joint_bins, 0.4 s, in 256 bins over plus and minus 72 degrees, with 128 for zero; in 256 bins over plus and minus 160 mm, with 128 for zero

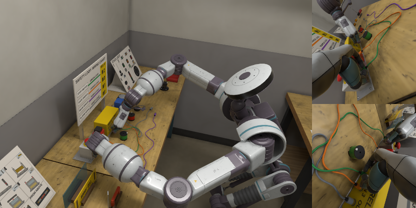R joints -38 141 67 98 76 -49 -23, 865 -147 843, 45 -43 -78, 26 90 -34, 1, tips 24 42 134, 27 71 135, 9 56 79. L joints 112 35 -69 72 108 -63 -82, 925 94 842, 39 -17 -91, 22 97 -8, 1, tips 28 -42 134, 28 -71 135, 9 -56 78. Torso joints 273. Base. Camera 638 1125 1838, -2 -85 -53, -100 -3 8

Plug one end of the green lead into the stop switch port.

128 128 128 129 128 128 129 0 128 128 128 128 128 128 128 128 128 127 131 128 134 127 129 131 0 128 128 128 128 128 128 128 128 128 128 128 128 128
